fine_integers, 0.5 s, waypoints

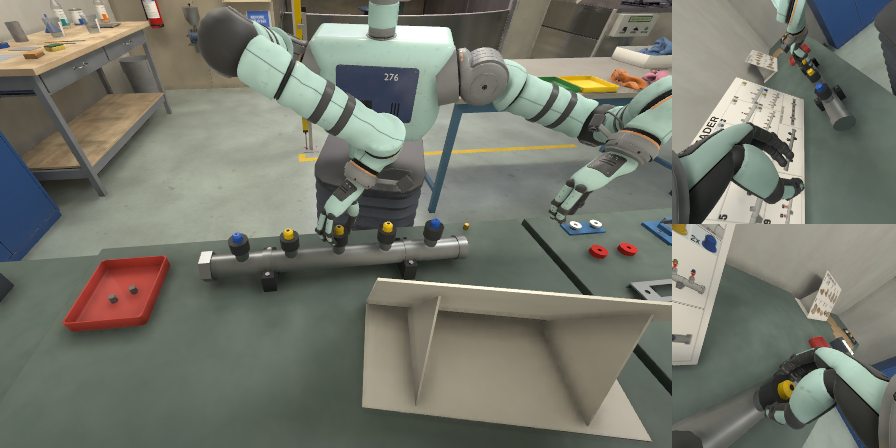R 412 -28 109, 0 0 -100, 67 -74 -1, 28, tips 10 20 104, 23 60 105, 6 62 105. L 367 375 189, 0 0 -100, -64 77 0, 24, tips 12 -21 104, 20 -58 105, 6 -58 105. Base. Camera 860 45 528, -75 -13 -65, -18 98 0
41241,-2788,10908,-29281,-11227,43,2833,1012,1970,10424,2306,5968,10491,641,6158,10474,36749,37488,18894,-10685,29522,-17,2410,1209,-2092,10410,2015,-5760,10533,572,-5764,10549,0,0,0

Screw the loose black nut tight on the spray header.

41286,-2852,10874,-30844,5948,-121,1458,1735,4438,9538,1809,4797,10131,522,4742,9989,36776,37421,18903,-10681,29524,-20,2455,1182,-2093,10449,2003,-5844,10526,575,-5778,10554,4,-3,-1
